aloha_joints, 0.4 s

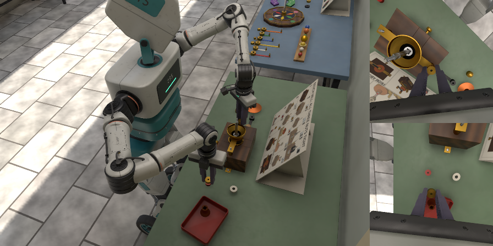R joints 105 57 -104 119 -84 85 -30, 393 -239 108, 0 0 -100, 100 1 0, 23. L joints 119 24 -118 104 113 -70 117, 429 93 130, 0 0 -100, -75 66 0, 23. Torso joints 327. Base. Camera 650 -856 1093, -33 62 -71, 92 39 -8
[2.076, 0.420, -2.067, 1.810, 1.976, -1.225, 2.049, 0.18, 1.830, 0.992, -1.823, 2.080, -1.466, 1.476, -0.519, 0.18, 0.327, 0.000, 0.000, 0.000]

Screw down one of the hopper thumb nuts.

[1.994, 0.457, -1.965, 1.812, 1.900, -1.301, 1.209, 0.10, 1.831, 0.992, -1.822, 2.079, -1.463, 1.478, -0.519, 0.10, 0.326, 0.000, 0.000, 0.000]
